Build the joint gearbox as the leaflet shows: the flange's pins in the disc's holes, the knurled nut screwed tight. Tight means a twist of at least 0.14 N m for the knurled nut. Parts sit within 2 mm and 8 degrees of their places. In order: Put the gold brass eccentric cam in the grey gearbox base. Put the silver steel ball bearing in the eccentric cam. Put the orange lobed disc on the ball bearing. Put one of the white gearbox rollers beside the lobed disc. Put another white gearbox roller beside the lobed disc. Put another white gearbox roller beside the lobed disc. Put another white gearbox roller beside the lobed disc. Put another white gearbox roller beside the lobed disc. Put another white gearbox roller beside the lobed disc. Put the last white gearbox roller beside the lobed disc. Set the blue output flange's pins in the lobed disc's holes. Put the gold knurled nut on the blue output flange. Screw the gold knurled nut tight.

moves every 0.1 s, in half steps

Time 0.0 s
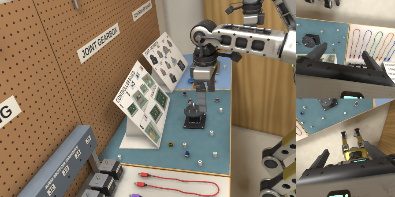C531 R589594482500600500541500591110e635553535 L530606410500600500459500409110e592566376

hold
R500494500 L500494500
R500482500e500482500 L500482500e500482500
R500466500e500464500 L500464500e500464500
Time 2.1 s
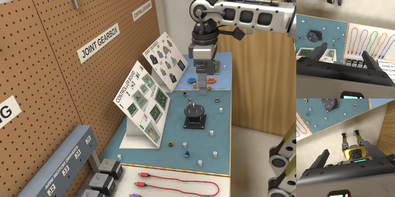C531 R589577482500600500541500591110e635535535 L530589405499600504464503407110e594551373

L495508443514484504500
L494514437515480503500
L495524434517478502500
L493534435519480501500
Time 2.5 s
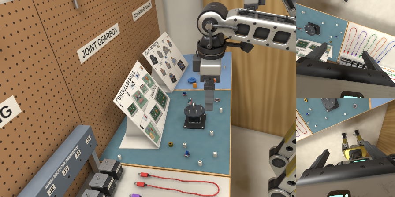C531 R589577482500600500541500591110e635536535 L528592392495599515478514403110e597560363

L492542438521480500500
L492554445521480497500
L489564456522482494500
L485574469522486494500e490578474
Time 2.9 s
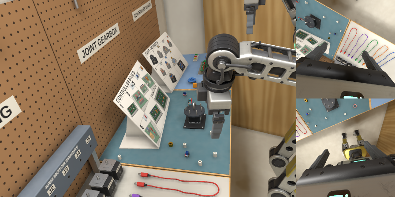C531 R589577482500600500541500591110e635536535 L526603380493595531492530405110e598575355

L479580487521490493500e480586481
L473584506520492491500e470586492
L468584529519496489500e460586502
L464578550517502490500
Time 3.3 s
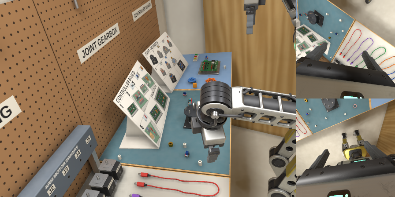C531 R589577482500600500541500591110e635535535 L521621381497589546500546411110e592594352

L461568568514508492500e441570526
L459560585509510492500e436560537
L456552601505516493500e432546550
L458544612500520496500e426532560
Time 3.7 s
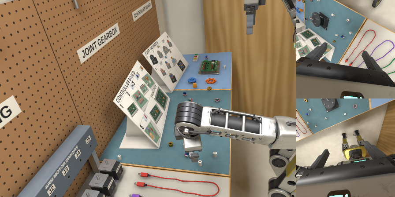C531 R589577482500600500541500591110e635535535 L513634396505585553498553415110e577607361

L461534617493522499500e430522567
L463522618489524504500e433506573
L467506616486526508500e437488575
L470492609483524510500e444474576
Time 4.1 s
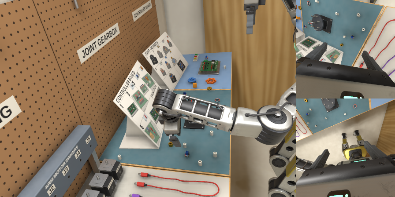C531 R589577482500600500541500591110e635535535 L505640421514588546482548414110e562608377

L474480600479522512500e449468580
L478472591477520516500e458464577
Re498498501 L481468580477518520500e470458568
L481470564479516519500e480456558
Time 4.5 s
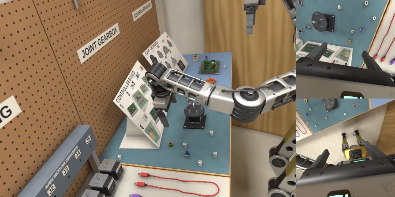C531 R589577482500600500541500591110e635535535 L499636442511595528464530412110e553600393

L483492539478518515500e485470550
L485514518478518510500e491478537
L487522505480514509500
L488516502482512508500
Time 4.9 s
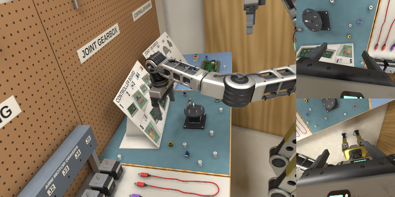C531 R589577482500600500541500591110e635535535 L495636450503600509449510414110e550595402

L489512501485510506500
L494508501489508504500e497488515
L496504500
L497500499498502501500
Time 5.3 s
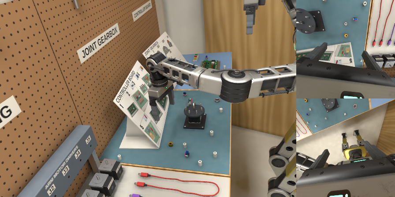C531 R589577482500600500541500591110e635536535 L493638450500600500444501417110e549593406

hold
hold
L500538500500500500460
L500574500500500500460
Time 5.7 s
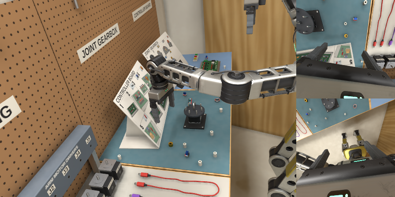C531 R589577482500600500541500591110e635536535 L493643450500600500444500417092e549595406

L500588500500500500460
L501586502500500500460
L502586499500500500467
L500586500e501532502
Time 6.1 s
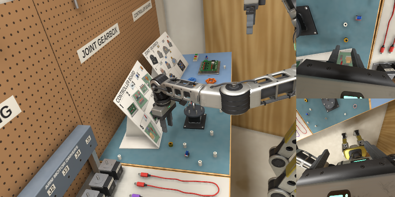C531 R589577482500600500541500591110e635536535 L494662450500600500443500418036e549604405

L500584500e502530503
L501578502e500532509
L500550500
L500516500
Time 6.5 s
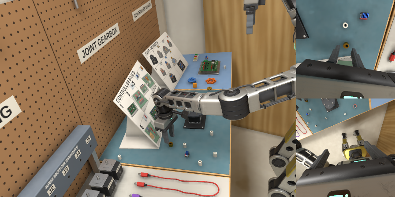C531 R588577482500600500541500591110e635535535 L493675450500600500444500417036e549610406

hold
hold
hold
hold
L501516497
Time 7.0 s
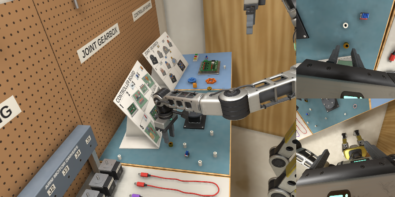C531 R589577482500600500541500591110e635535535 L494675450500600500443500417036e549610406

L501534497
L502538499
L501530502
L500520500
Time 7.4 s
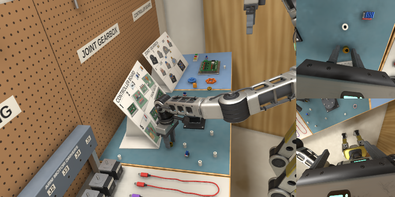C531 R589577482500600500541500591110e635535535 L494683450500600500443500417036e550613407

L500510500
hold
hold
L500500500498500501464
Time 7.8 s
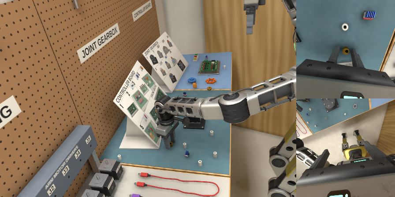C531 R589577482500600500541500591110e635535535 L494683450500600500444500417035e550614407

hold
hold
hold
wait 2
L502454503
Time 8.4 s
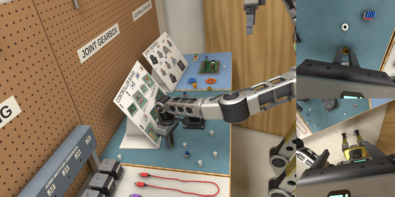C531 R589577482500600500541500591110e635535535 L494684450500600499443499417019e550614407

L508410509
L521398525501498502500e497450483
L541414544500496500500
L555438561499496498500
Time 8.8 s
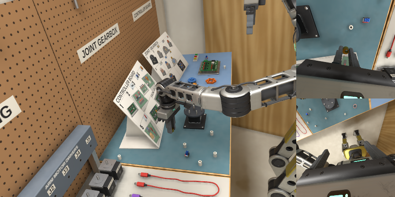C531 R589577482500600500541500591110e635536535 L499664455499600499445499417019e549605404

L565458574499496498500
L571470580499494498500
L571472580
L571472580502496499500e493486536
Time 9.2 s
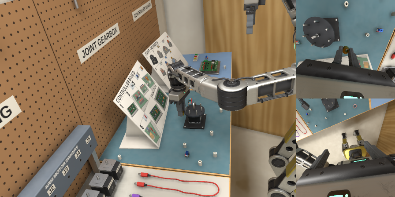C531 R589577482500600500541500591110e635536535 L513656472499600499448499415018e548602409

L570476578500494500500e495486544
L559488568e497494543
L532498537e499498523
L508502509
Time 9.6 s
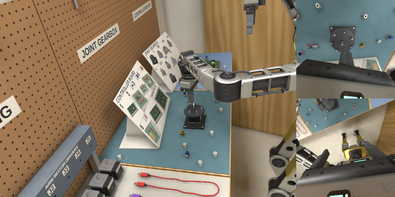C531 R589577482500600500541500591110e635535535 L525653485499600498450498414000e548600417

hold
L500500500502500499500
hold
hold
